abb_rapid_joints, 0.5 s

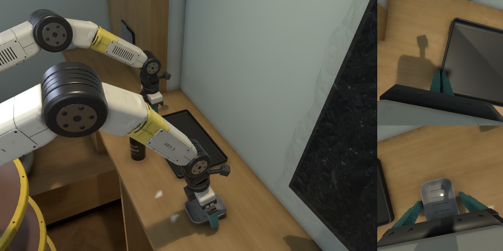R joints 5 57 -5 82 -10 25 4, 752 -239 20, 26 -2 -97, -7 -100 0, 110. L joints 8 67 0 58 -10 49 -1, 785 238 19, 9 0 -100, 0 -100 0, 4. Camera 379 -696 849, 40 65 -65, 88 -47 7
T_ROB_R: MoveAbsJ [5.5,57.1,-4.6,82.2,-10.0,24.7,3.8], vmax, fine, tool0;
T_ROB_R: g_MoveTo 109.8;
T_ROB_L: MoveAbsJ [7.6,66.7,-0.5,58.3,-10.5,48.7,-1.5], vmax, fine, tool0;
T_ROB_L: g_MoveTo 3.8;

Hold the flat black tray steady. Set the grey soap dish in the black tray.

T_ROB_R: MoveAbsJ [5.6,57.5,-4.6,81.8,-10.0,24.7,3.7], vmax, fine, tool0;
T_ROB_R: g_MoveTo 79.8;
T_ROB_L: MoveAbsJ [7.5,66.6,-0.5,58.5,-10.5,48.6,-1.4], vmax, fine, tool0;
T_ROB_L: g_MoveTo 0.0;
